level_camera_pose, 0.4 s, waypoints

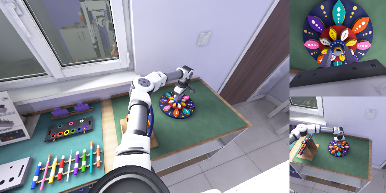R 249 603 585, -1 100 0, -69 0 -72, 39. Base. Camera 1438, 0 71 71, 100 0 0
R562651396499600500431500428039 B500500500

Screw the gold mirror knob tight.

R562651396499600500522500402024
